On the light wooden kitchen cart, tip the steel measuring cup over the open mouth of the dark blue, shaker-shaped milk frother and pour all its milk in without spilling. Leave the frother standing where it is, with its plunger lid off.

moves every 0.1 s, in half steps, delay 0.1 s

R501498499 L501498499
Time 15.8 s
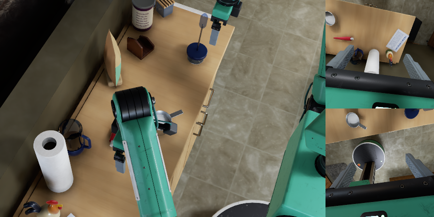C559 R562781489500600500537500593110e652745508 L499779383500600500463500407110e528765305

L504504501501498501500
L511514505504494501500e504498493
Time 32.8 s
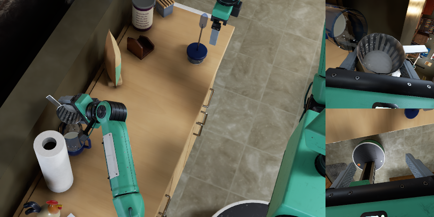C559 R562782489500600500537500593110e652744508 L446848453432562539450422538079e509829343

L528494499458518510500
L537496496461520512500
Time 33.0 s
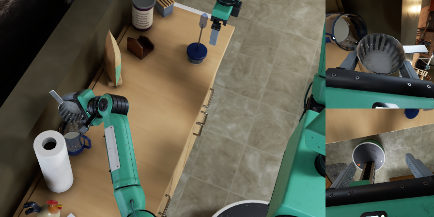C559 R562782489500600500537500593110e652744508 L448847454432566532455428553079e509825347

L547496497462524514500
L552500497462526514500
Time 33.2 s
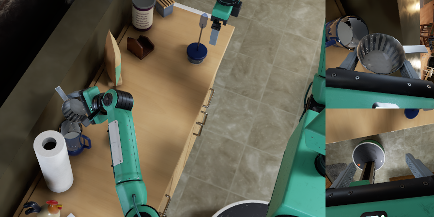C559 R562782489500600500537500593110e652744508 L452847454432568527463435567079e509822348

L557502498464528515500e502474504
L559506501468530516500
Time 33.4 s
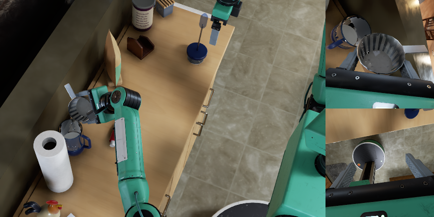C559 R562782489500600500537500593110e652744508 L457847454431568524473444579079e510819349

L562506501471532516500
L566504500472534518500
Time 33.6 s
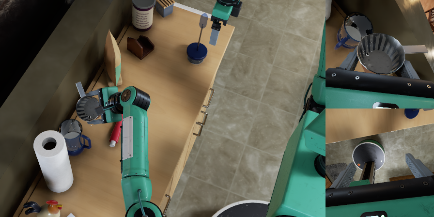C559 R562782489500600500537500593110e652745508 L463848454429566524486453587079e510817348

L568506501476536519500
L562508504479536519500
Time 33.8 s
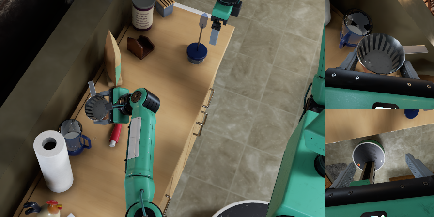C559 R562781489500600500537500593110e652745508 L468848455428565525496460592079e509815347

L558508508481538520500
L560506513482538522500
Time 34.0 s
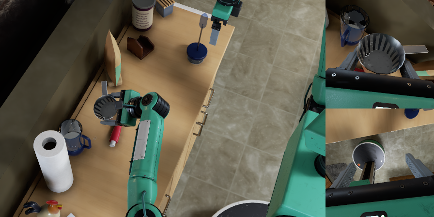C559 R562781489500600500537500593110e652745508 L477850455427561531515471594079e509814346

L557506513484538523500e500486494
L555510511486540523500
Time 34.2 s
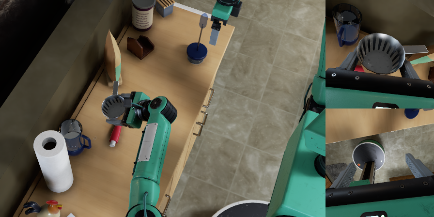C559 R562782489500600500537500593110e652745508 L483851457427558537531479593079e509813345

L558512511488542522500
L561514511491542519500
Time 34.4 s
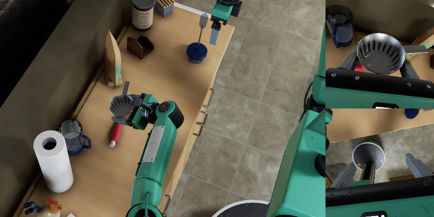C559 R562781489500600500537500593110e652745508 L489852459428553545546488588079e509812343

L561514511495544517500e497502480
L561520511499546513500
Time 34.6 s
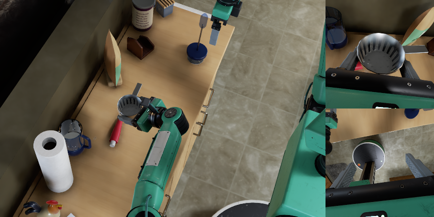C559 R562782489500600500537500593110e652745508 L496853460432550553559495580079e509812342

L564524511499546507500
L564530511499546501500e496514475
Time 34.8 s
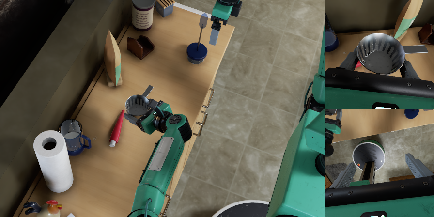C559 R562781489500600500537500593110e652744508 L501855461437548561569499572079e508812339

L561536514501548499500
L561550514501548499500e497526477
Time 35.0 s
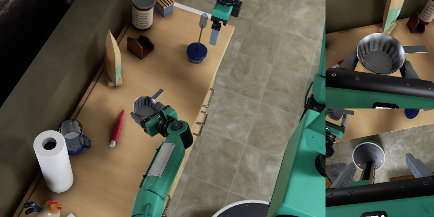C559 R562782489500600500537500593110e652744508 L509859463450547573583501556079e508814337

L555570511500544500500
L547584509500536500500e500582489
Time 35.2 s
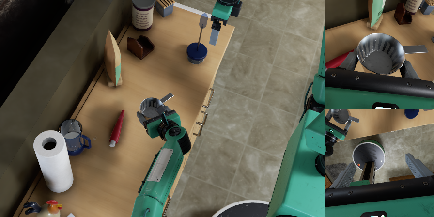C559 R562782489500600500537500593110e652745508 L515864465464547581592500540079e508816334

L534584505501522499500e504610487
L521576498501510499500e511616488
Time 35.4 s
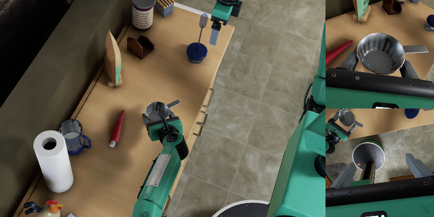C559 R562781489500600500537500593110e652745508 L521873466476547585596501527079e508824333

L511556497
L504532496e510554493
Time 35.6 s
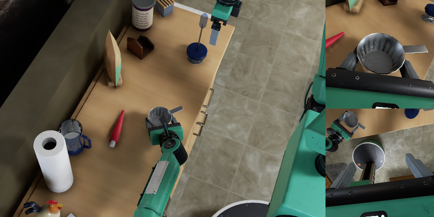C559 R562782489500600500537500593110e652745508 L523882466480547586597500523079e509837332

L503514497
hold
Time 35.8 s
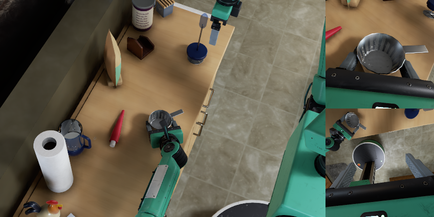C559 R562782489500600500537500593110e652745508 L523885466480547586597500523079e510842331

hold
hold
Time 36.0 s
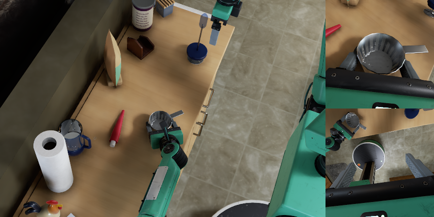C559 R562781489500600500537500593110e652745508 L524887466480547586597500523079e510844331

L501498499500500500531
hold
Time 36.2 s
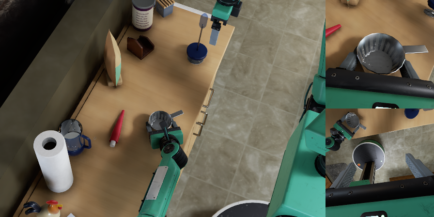C559 R562782489500600500537500593110e652745508 L523887466480547586597500523079e510844331

hold
hold
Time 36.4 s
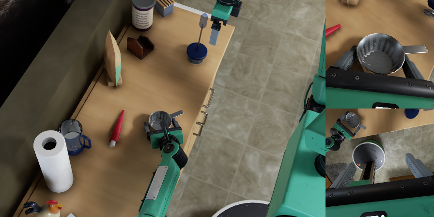C559 R562782489500600500537500593110e652745508 L524887466480547586597500523104e510844331

L501496493
L504492484e502508486
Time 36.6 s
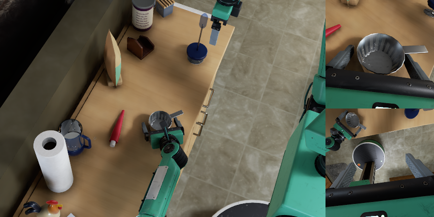C559 R562782489500600500537500593110e652745508 L524887466480547586597500523110e510844331

L508482471e503516470
L510470457
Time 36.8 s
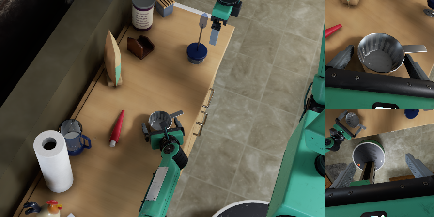C559 R562782489500600500537500593110e652745508 L524886465480547586597500523110e510844330

L513456446
L511440442
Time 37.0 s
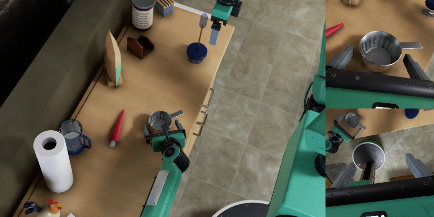C559 R562782489500600500537500593110e652745508 L525883461480547586597500523110e510845325

L511436447e496454452
L510438460
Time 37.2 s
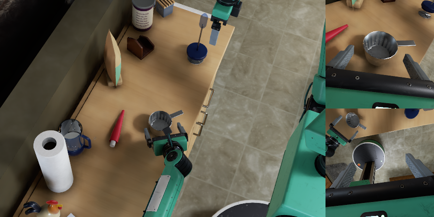C559 R562782489500600500537500593110e652745508 L526877455480547586597500523110e510841319

L508448474
L504462484e497468489
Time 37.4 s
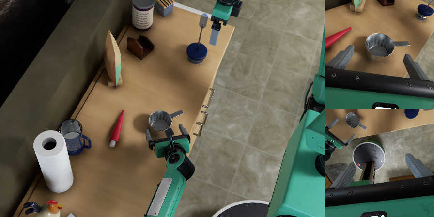C559 R562781488500600500537500593110e652744508 L527870450480547586597500523110e509836315

L501476493
L501490496
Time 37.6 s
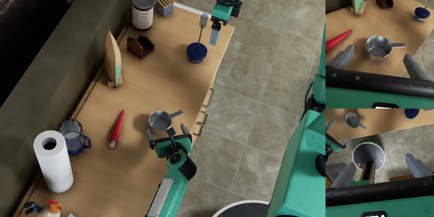C559 R562782489500600500537500593110e652744508 L527867449480547586597500523110e509833313

hold
hold
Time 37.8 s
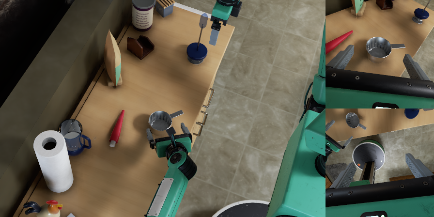C559 R562782489500600500537500593110e652744508 L527865448480547586597500523110e509832313

hold
hold
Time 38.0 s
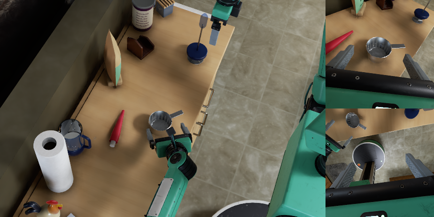C559 R562781489500600500537500593110e652744508 L527865448480547586597500523110e509832313

hold
L503500500
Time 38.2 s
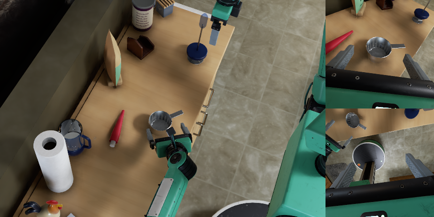C559 R562782489500600500537500593110e652744508 L527865448480547586597500523110e509832313

hold
hold
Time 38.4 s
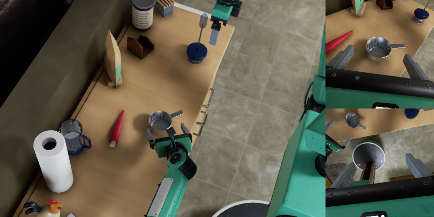C559 R562782489500600500537500593110e652744508 L527865448480547586597500523110e509832313

hold
hold
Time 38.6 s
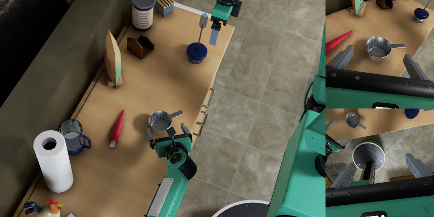C559 R562782489500600500537500593110e652744508 L527865448480547586597500523110e509832313

hold
hold
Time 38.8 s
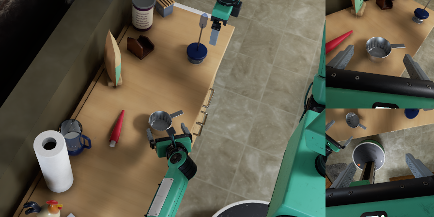C559 R562782489500600500537500593110e652744508 L527865448480547586597500523110e509832313

hold
hold
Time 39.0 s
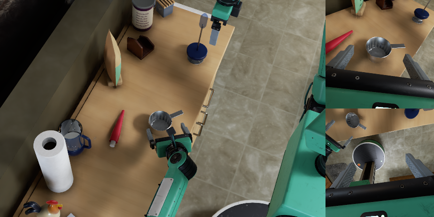C559 R562782489500600500537500593110e652744508 L527865448480547586597500523110e509832313

hold
hold
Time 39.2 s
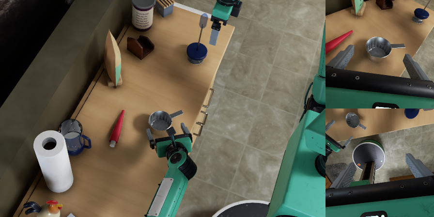C559 R562782489500600500537500593110e652744508 L527865448480547586597500523110e509832313

hold
hold
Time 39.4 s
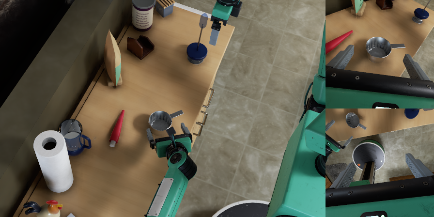C559 R562782489500600500537500593110e652744508 L527865448480547586597500523110e509832313

hold
hold
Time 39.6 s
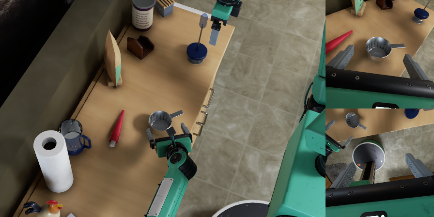C559 R562782489500600500537500593110e652744508 L527865448480547586597500523110e509832313

hold
hold
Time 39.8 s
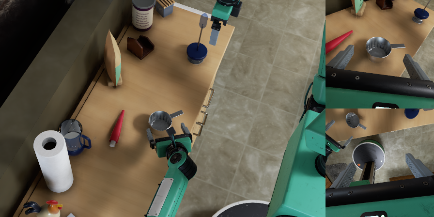C559 R562782489500600500537500593110e652744508 L527865448480547586597500523110e509832313

done
